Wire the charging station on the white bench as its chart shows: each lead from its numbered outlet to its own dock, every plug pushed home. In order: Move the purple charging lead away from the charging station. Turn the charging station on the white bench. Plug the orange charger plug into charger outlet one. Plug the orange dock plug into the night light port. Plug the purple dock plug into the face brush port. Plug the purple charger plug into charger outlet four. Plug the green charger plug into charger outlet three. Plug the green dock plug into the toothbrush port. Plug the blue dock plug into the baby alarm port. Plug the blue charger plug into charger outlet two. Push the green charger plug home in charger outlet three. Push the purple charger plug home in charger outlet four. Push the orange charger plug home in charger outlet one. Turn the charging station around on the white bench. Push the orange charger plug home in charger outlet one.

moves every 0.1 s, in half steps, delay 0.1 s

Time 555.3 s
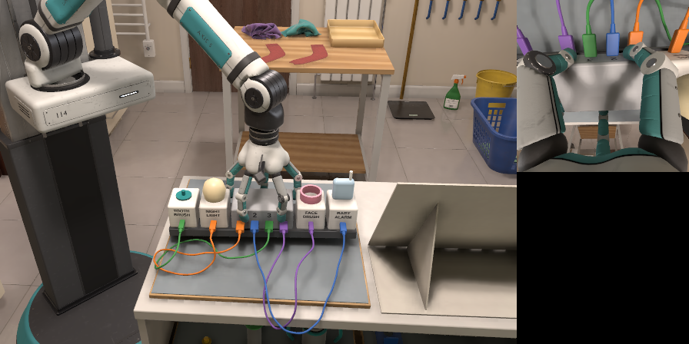C531 R502653470499600500448499585101t500430646i562471648m545559647r483526648l430481647e430534514

R500476535
R500476531
R499478525
R499478518
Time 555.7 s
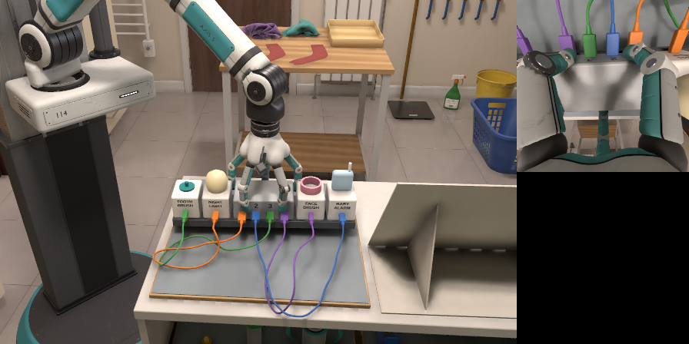C531 R503653477499600500448499585101t500430646i562471648m545559647r483526648l430481647e430532518

R499478513
hold
hold
hold
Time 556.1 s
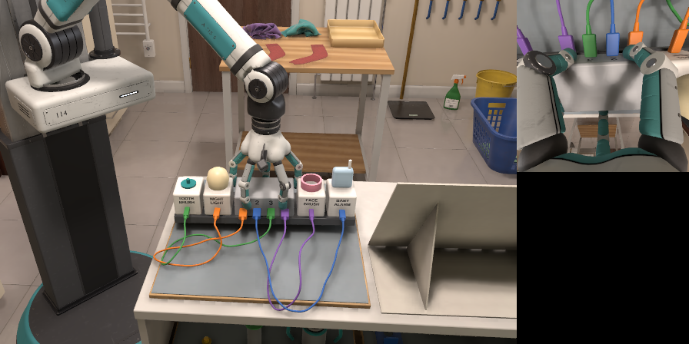C531 R504653479499600501448499585101t500430646i562471648m545559647r483526648l430481647e430531519

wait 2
R496482500
R496486500
R496490500
R497492501
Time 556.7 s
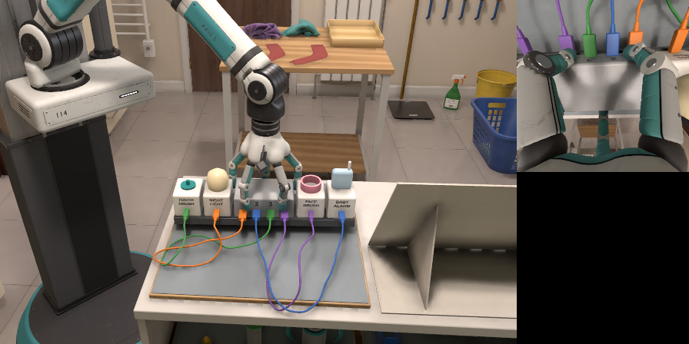C531 R503654479499600501448499585101t500430646i562471648m545559647r483526648l430481647e430531519

R497492501
R497490501
R497486501
R497486501497500498500
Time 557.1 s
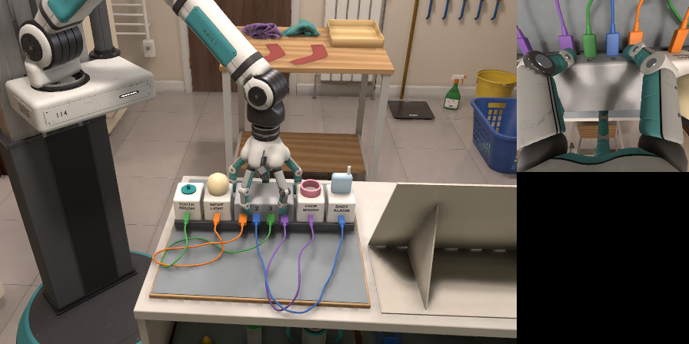C531 R503657479499600501448499585101t500430646i562471648m545559647r483526648l430481647e431533518

R497486501
R497486501
R497486501
R498486499
